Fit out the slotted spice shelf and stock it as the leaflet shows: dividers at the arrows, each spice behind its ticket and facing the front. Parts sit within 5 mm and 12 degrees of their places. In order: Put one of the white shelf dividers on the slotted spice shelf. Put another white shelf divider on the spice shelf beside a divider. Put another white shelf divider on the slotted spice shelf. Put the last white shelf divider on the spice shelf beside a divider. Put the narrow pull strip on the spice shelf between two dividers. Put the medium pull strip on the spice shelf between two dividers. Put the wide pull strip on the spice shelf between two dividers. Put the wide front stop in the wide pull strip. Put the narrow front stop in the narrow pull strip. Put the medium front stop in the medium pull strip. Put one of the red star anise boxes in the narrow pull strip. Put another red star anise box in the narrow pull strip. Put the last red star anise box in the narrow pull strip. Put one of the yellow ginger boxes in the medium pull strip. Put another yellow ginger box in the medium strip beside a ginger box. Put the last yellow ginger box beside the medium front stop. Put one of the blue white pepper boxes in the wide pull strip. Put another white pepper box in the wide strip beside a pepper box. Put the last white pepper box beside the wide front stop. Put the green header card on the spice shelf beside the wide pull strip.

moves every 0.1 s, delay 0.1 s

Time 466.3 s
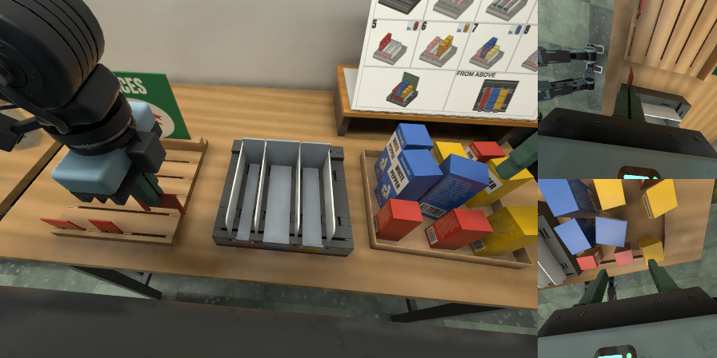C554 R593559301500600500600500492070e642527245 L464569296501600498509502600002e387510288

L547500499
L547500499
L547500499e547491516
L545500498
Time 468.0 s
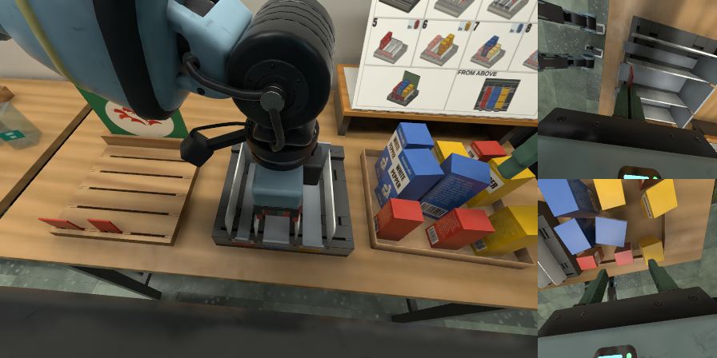C554 R593559301500600500600500492070e642527245 L506573294502600498509501600002e430505305

L500505500
L500506500e501499500
L500506500
L500505500
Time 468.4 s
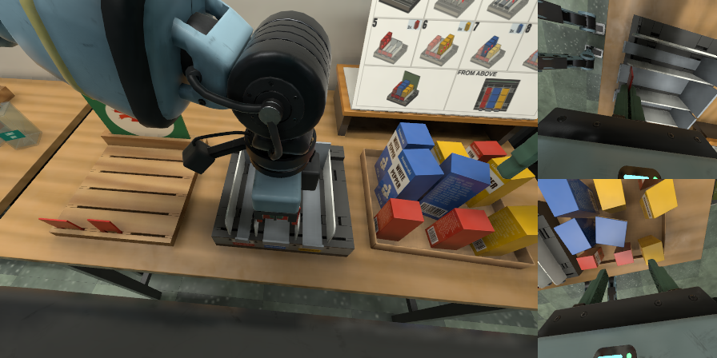C554 R593559301500600500600500492070e642527245 L506576294502600498509501600002e430505305

L500505500
L500505500
L500506500
L500506500
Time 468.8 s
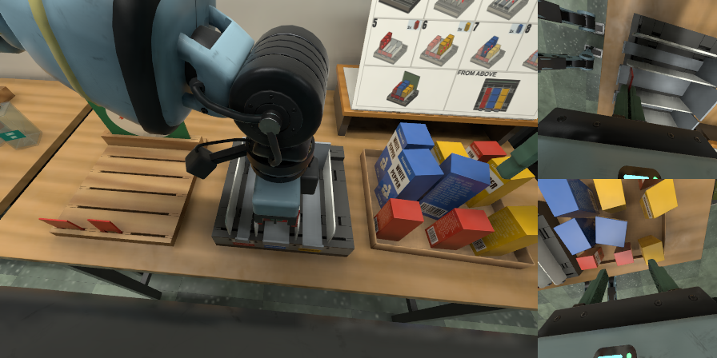C554 R593559301500600500600500492070e642527245 L506578294502600498509501600002e430506305

L499506500
L500506500
L500506500
L500505500
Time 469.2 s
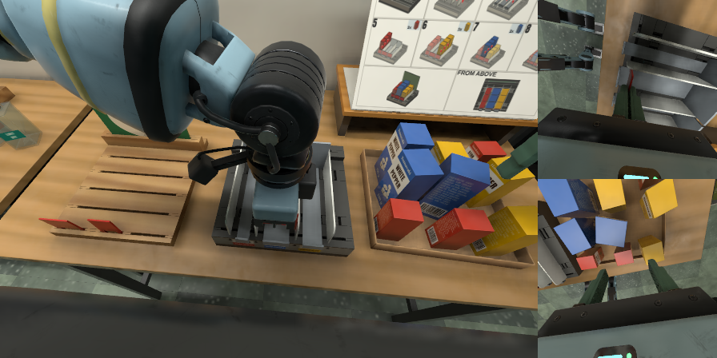C554 R593559301500600500600500492070e642527245 L506581294502600498509501600002e431508306

L500505500
L500506500
L500506500
L500505500
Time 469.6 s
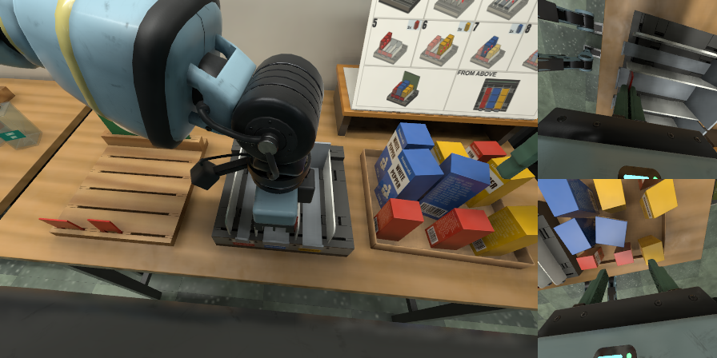C554 R593559301500600500600500492070e642527245 L506583294502600498509501600002e431509307

L500505500
L500506500
L500506500
L500505500
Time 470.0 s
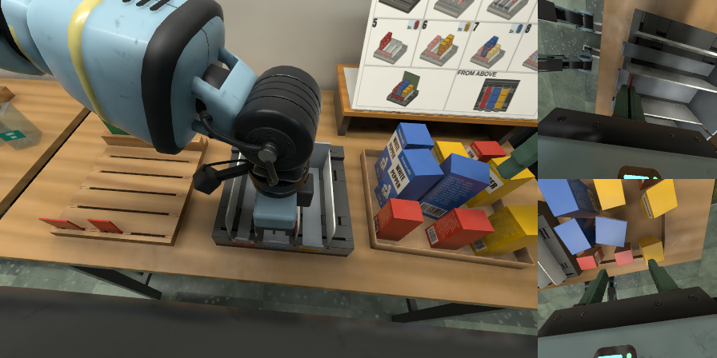C554 R593559301500600500600500492070e642527245 L506586294502600498509501600002e431510307

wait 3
L500500500
L500501500
L500502500
L500503500
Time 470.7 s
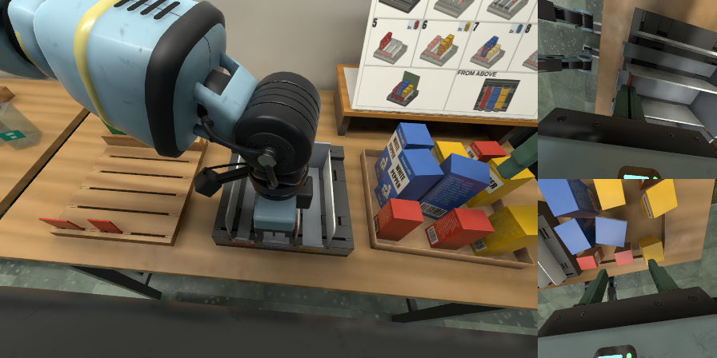C554 R593559301500600500600500492070e642527245 L506587294502600498509501600002e432511307

L500504500
L500505500
L500505500
L500505500
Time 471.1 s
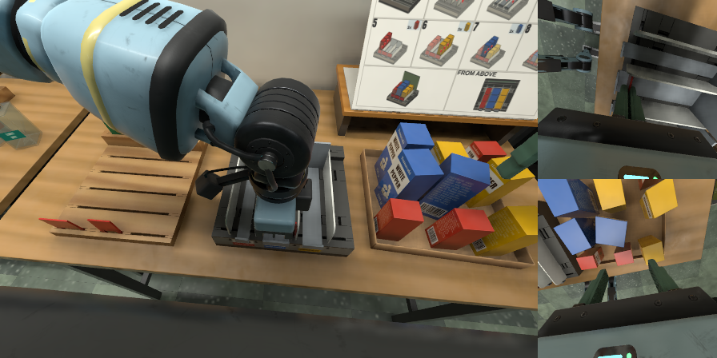C554 R593559301500600500600500492070e642527245 L506589294502600498509501600002e432512308

L500504500
L500504500
L500504500
L500500500
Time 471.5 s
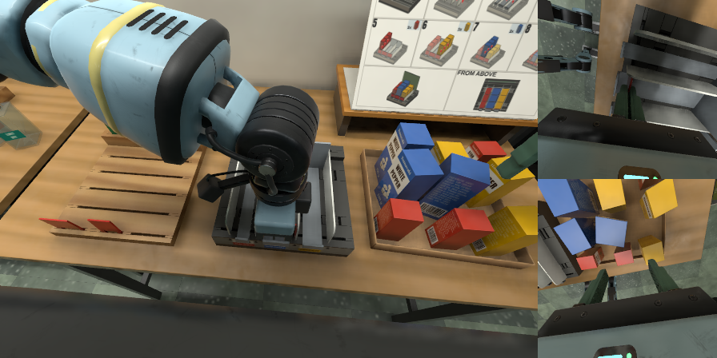C554 R593559301500600500600500492070e642527245 L506590294502600499509501600002e432513308

hold
hold
hold
hold
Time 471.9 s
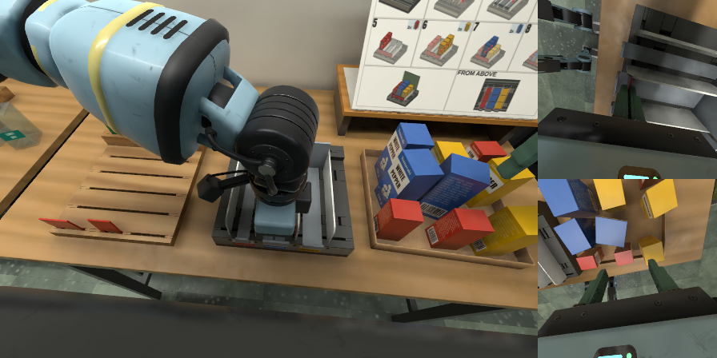C554 R593559301500600500600500492070e642527245 L506590294502600498509501600002e432513308

hold
L500500500500500500518
L501500500
hold
hold
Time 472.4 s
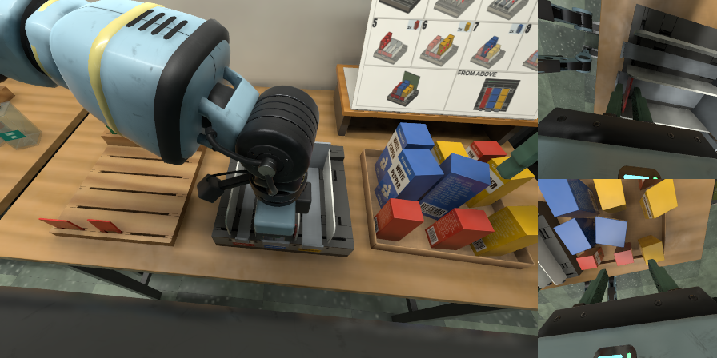C554 R593559301500600500600500492070e642527245 L506590294502600498509501600020e432513308

hold
L500497500
L500491500
L500484500
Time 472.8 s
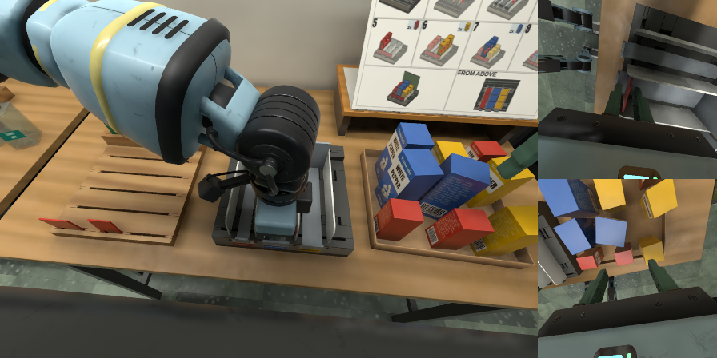C554 R593559301500600500600500492070e642527245 L506590294502600498509501600020e432513308

L500479500
L500479500
L500483500
L500490500
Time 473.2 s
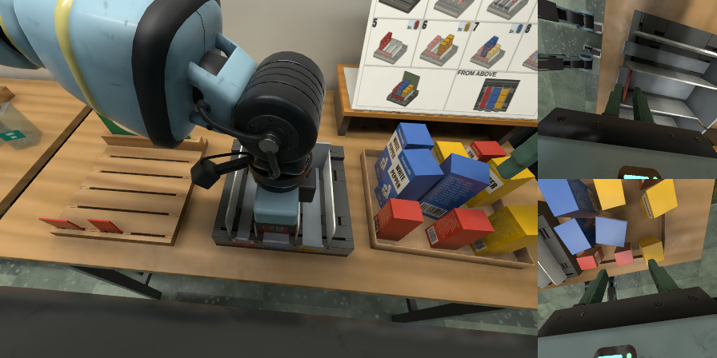C554 R593559301500600500600500492070e642527245 L506581294502600499509501600020e431509307

hold
hold
hold
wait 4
L495499500500500500504
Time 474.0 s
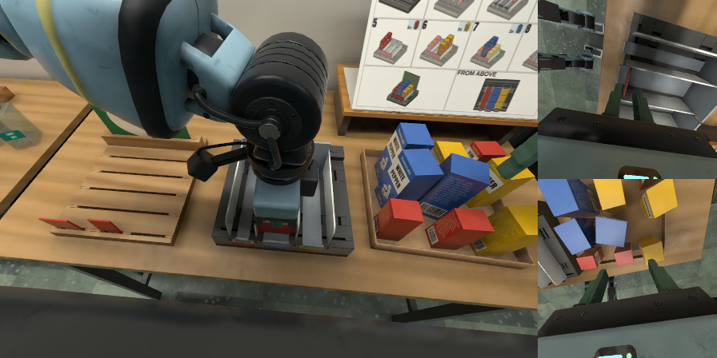C554 R593559301500600500600500492070e642527245 L506579294502600499509501600020e430508306

L489496500
L481494501
L474493502e473495493
L466495502
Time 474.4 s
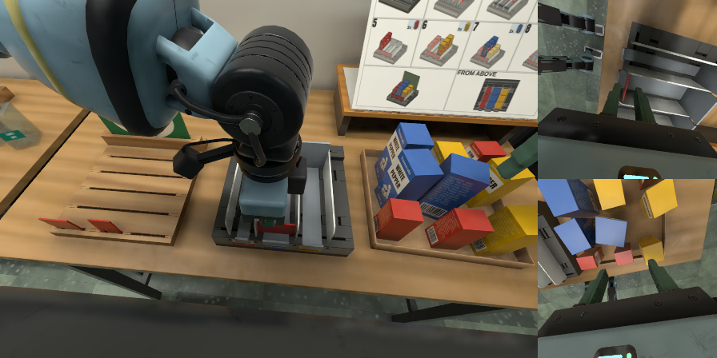C554 R593559301500600500600500492070e642527245 L501578294502600499509501600024e425507305

L459499502
L455501503
L453501502e453505481
L452501502
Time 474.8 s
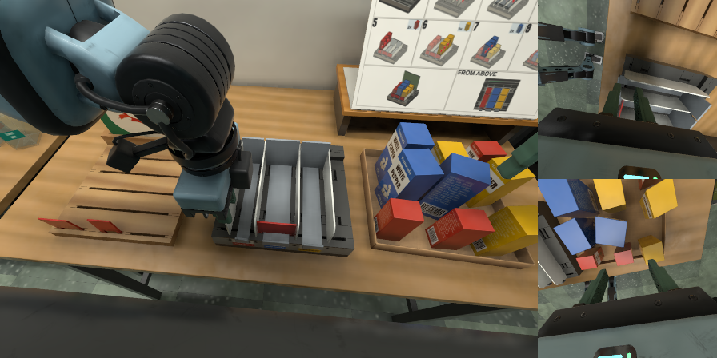C554 R593559301500600500600500492070e642527245 L484576296503600499509501600024e407508300

L452501502
L452502502500500501500
L453501502e458511467
L452501502
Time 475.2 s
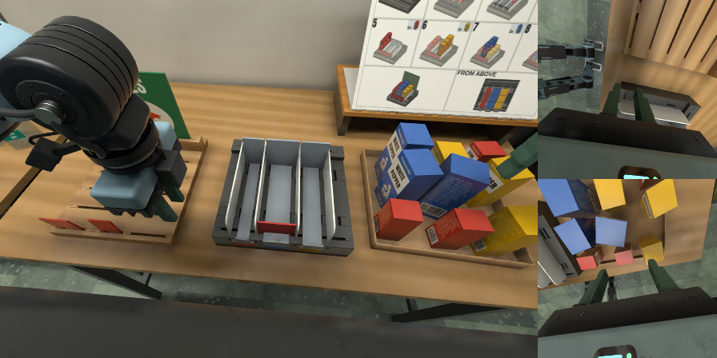C554 R593559301500600500600500492070e642527245 L463577297503600499509501600024e386513289

L452501502
L452502502
L453503502
L456510502
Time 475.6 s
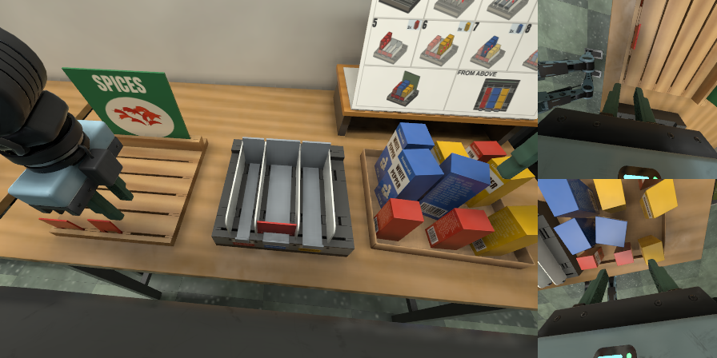C554 R593559301500600500600500492070e642527245 L442577298503600499509501600024e368521271

L461518502
L474526501
L487532500e496509490
L495531501
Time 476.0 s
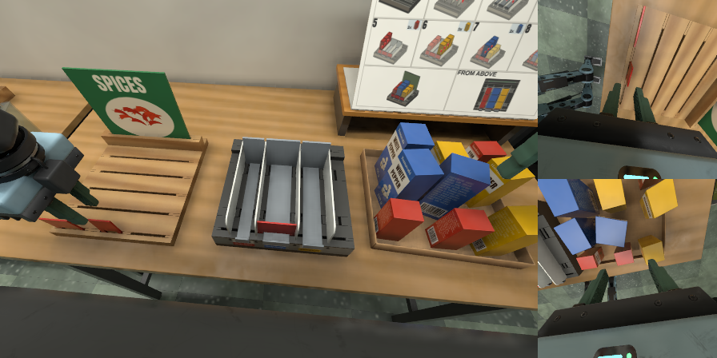C554 R593559301500600500600500492070e642527245 L426585298502600498509501600024e360530257

L499525501
L500519500
L500512500
L500506500
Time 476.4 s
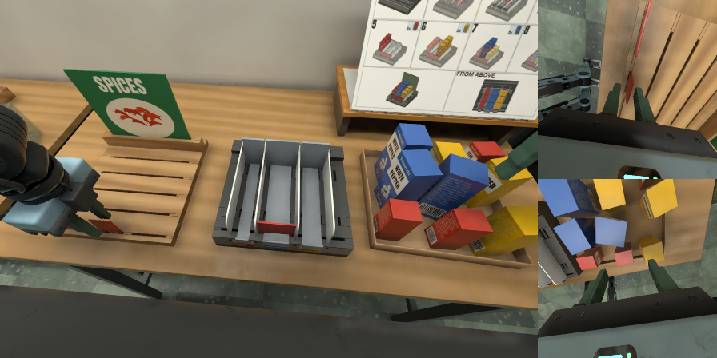C554 R593559301500600500600500492070e642527245 L424597298502600498509501600024e360533256

hold
hold
L500500500500500500476
hold
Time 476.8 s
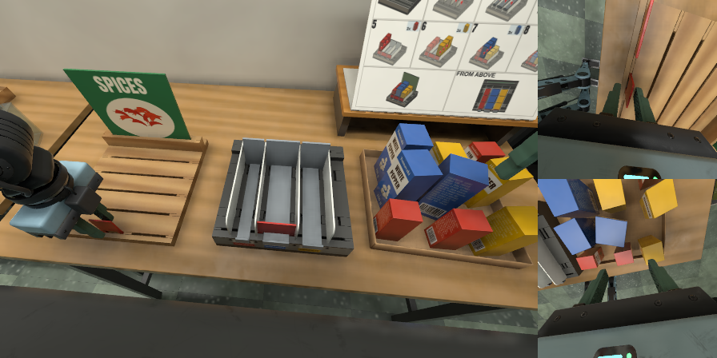C554 R593559301500600500600500492070e642527245 L424599298502600499509501600024e360533257

hold
hold
hold
hold
L500494500
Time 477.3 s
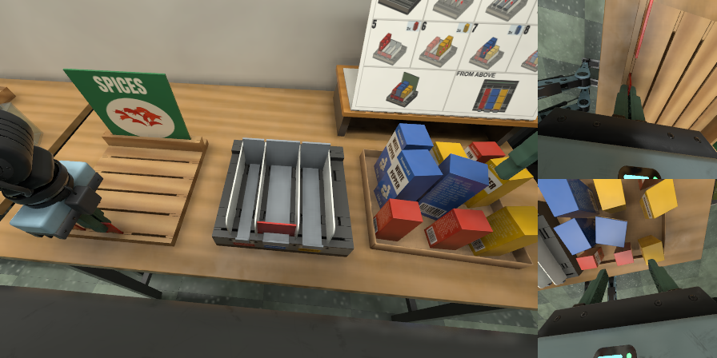C554 R593559301500600500600500492070e642527245 L424599299502600499509501600002e360533257

L500488500
L501482499
L504478499
L507470500
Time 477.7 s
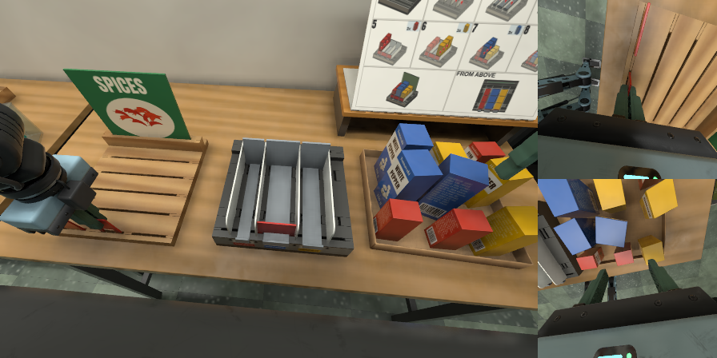C554 R593559301500600500600500492070e642527245 L424594298502600499509501600002e360532256

L510463500
L517460499e508479515
Re500502501 L524462498
L534472499e519473529
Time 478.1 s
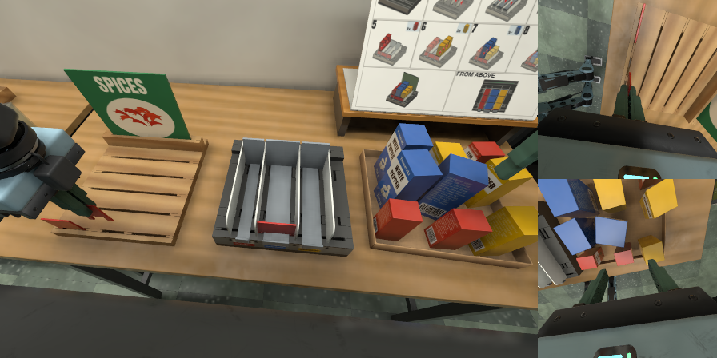C554 R593560301500600500600500492070e642528245 L429579298502600499509501600002e362528260

L542483498
L547490499
L548498499
L548501499e539480536
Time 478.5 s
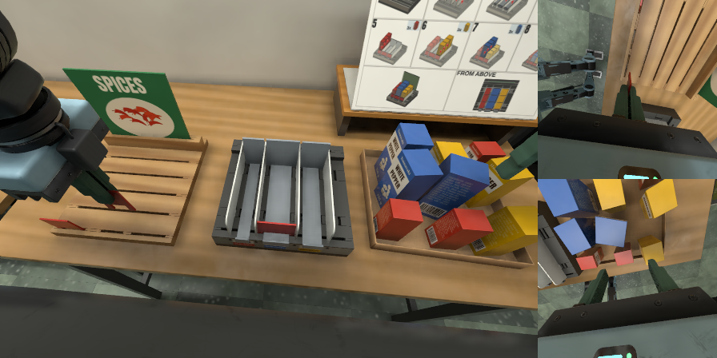C554 R593559301500600500600500492070e642528245 L447569297501600499509501600002e372515275

Re500497499 L548501499
L549500498
L549500498
L546500499
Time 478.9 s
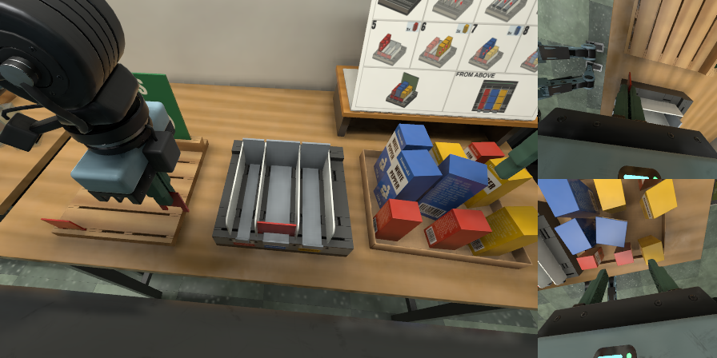C554 R593560301500600500600500492070e642528245 L468570297501600499509501600002e391507291

L543500500
L536503500e537494513
L528506499
L516508499
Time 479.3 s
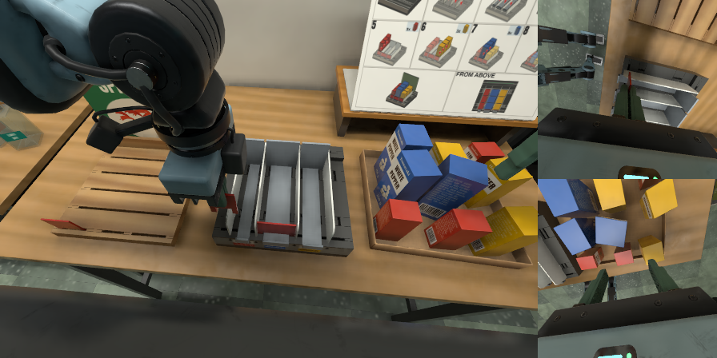C554 R593559301500600500600500492070e642528245 L487570296501600498509501600002e410503299

L506509500
L500507500
hold
L500500500
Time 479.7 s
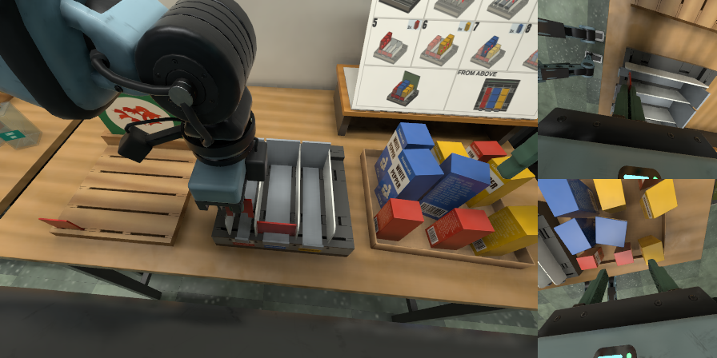C554 R593559301500600500600500492070e642528245 L491573296502600499509501600002e415504301

hold
hold
L500502501
L500504501
L500505500
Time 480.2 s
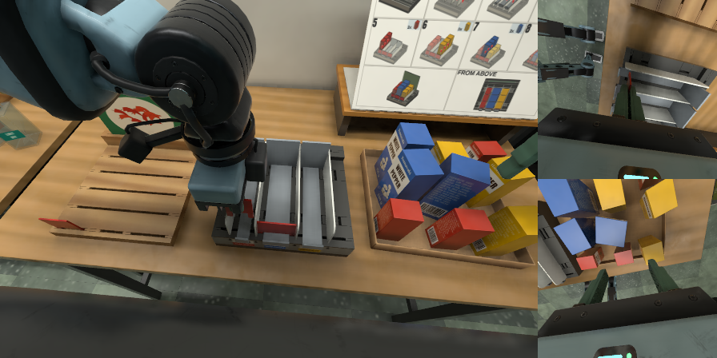C554 R593559301500600500600500492070e642528245 L491573296502600499509501600002e415504301

L500505500
L500505500
L500505500
L500506500
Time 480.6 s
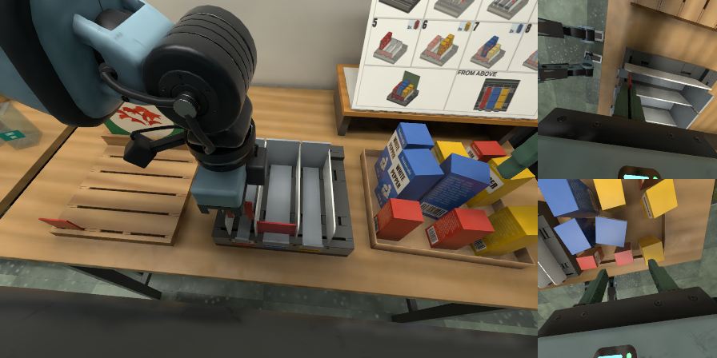C554 R593559301500600500600500492070e642528245 L491575296502600499509501600002e415505302

L500506500
L501506500
L501506500
L500505500
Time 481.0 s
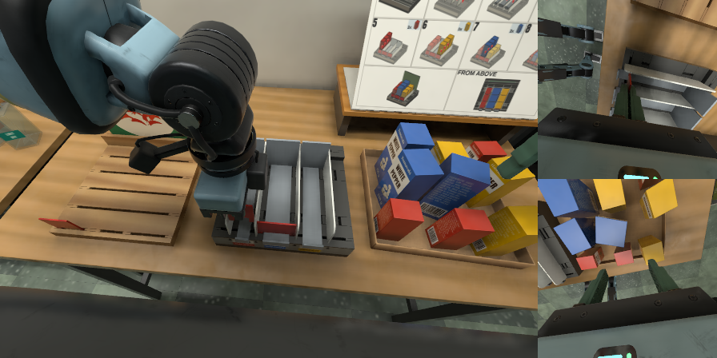C554 R593559301500600500600500492070e642528245 L491578296502600499509501600002e415506302

L500505500
L500505500
L500506500
L500506500
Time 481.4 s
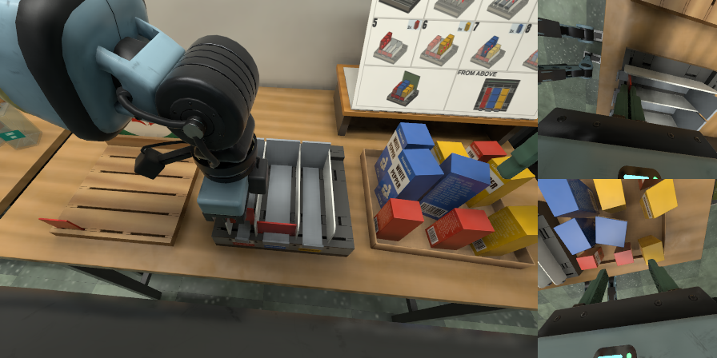C554 R593559301500600500600500492070e642528245 L491580296502600499509501600002e416508303

L500505500
L500505500
L500506500
L500506500
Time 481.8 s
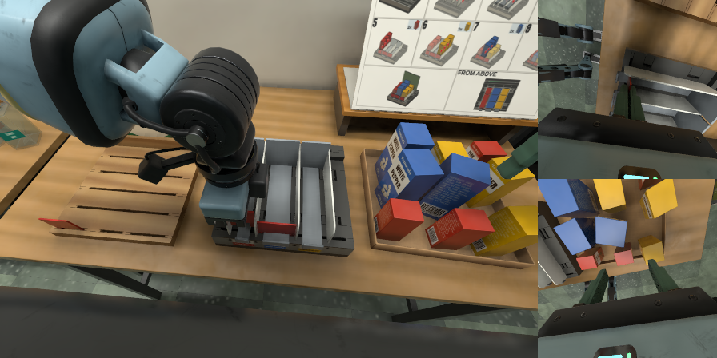C554 R593559301500600500600500492070e642528245 L491583296502600499509501600002e416509304

L500505500
L500505500
L500506500e502499500
L500506500
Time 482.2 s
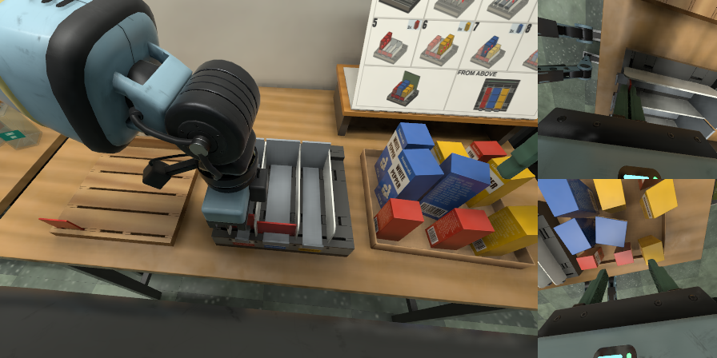C554 R593559301500600500600500492070e642528245 L491585296502600499509501600002e416510304

L500505500
L500505500
L500506500
L500506500
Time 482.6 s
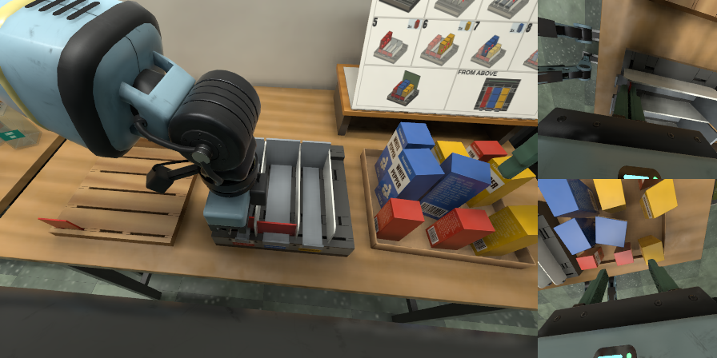C554 R593558301500600500600500492070e642528245 L491588296502600499509501600002e417511304

L499505501
L499505501
L500505500
hold
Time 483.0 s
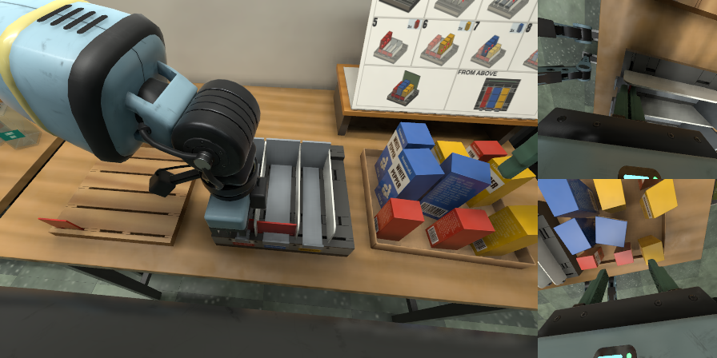C554 R593558301500600500600500492070e642528245 L491590296502600498509501600002e417512305

L500500500
hold
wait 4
L500500501500500500518
hold
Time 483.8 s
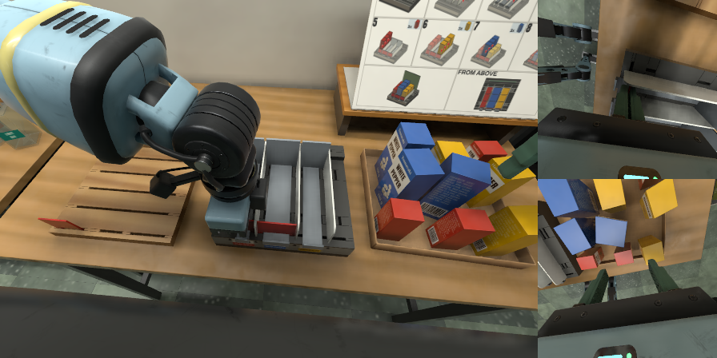C554 R593558301500600500600500492070e642528245 L491590296502600499509501600002e417512305

hold
hold
hold
L500495500
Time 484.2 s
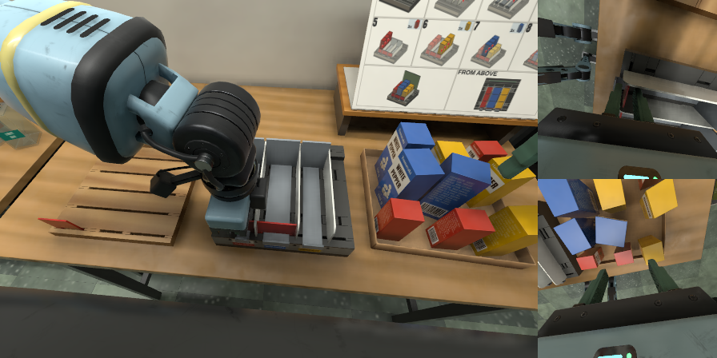C554 R593558301500600500600500492070e642528245 L491590296502600499509501600020e417512305

L500489500
L500482500
L500477500
L500480500
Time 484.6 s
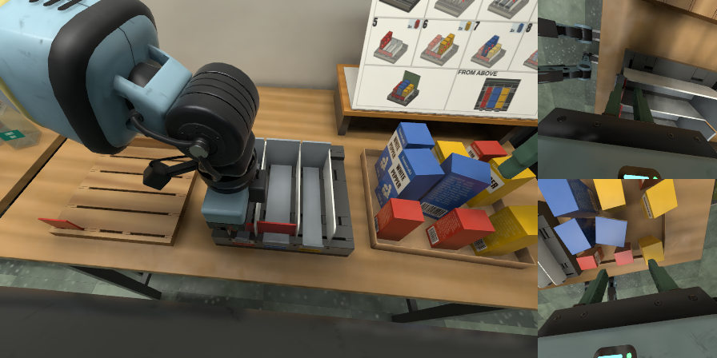C554 R593558301500600500600500492070e642528245 L491584296502600499509501600020e416510304

L500486500
L500493500
hold
hold
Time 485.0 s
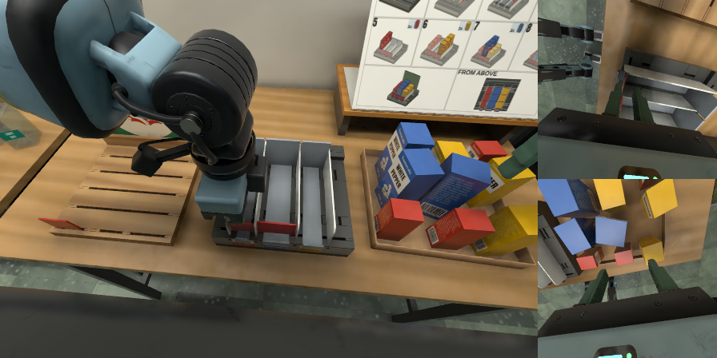C554 R593558301500600500600500492070e642528245 L491579296502600499509501600020e415507303

L495497500500500500505
L489495501500500500504
L480493501
L473492501e472497487
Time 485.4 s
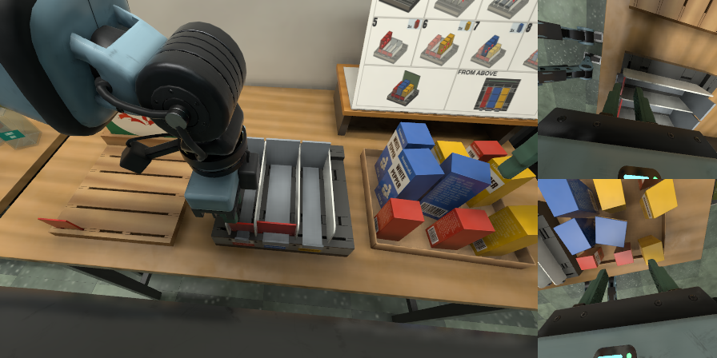C554 R593558301500600500600500492070e642528245 L488578296502600499509501600024e412507302

L463495501
L456499502
L452501502
L450501502e454510469
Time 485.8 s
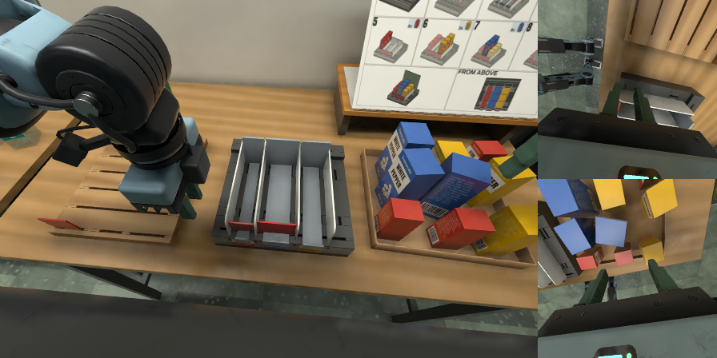C554 R593558300500600500600500492070e642528245 L471576297502600499509501600024e396508294

L450501502
L450500502500500501500
L450501502
L450501503
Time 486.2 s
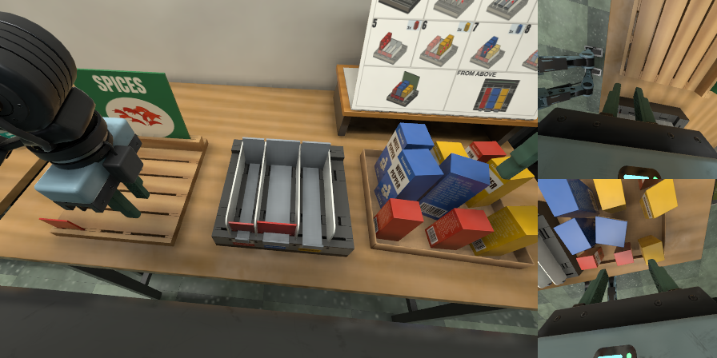C554 R593559301500600500600500492070e642528245 L448577298502600499509501600024e376515279

L450502502
L450501501
L450501502
L450502502
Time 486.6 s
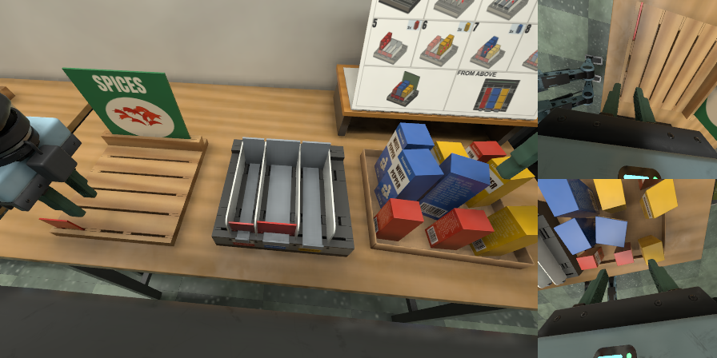C554 R593559301500600500600500492070e642528245 L426577299502600499509501600024e362526260

L452507502
L456513503
L468524502
L483533501
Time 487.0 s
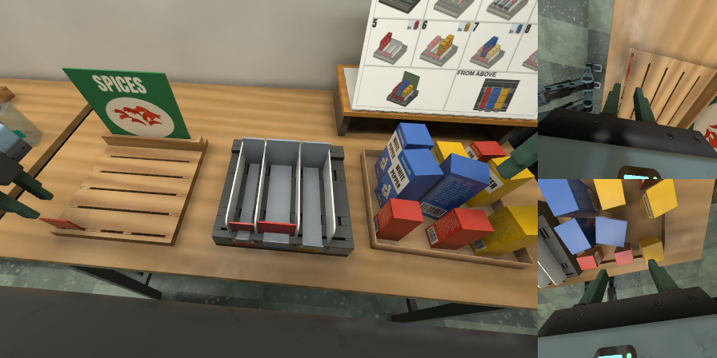C554 R593559301500600500600500492070e642528245 L406582300502600498509501600024e356535243

L493533501
L498527501
L500520500
L500513500
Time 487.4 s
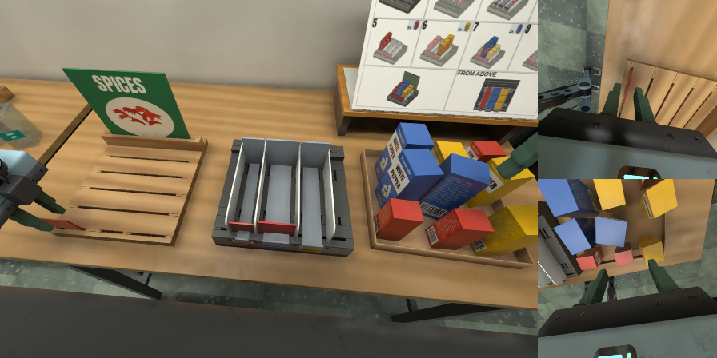C554 R593559301500600500600500492070e642528245 L403595300502600498509502600024e356537240

L500506500
L500502500
hold
L500500500500500500476
hold
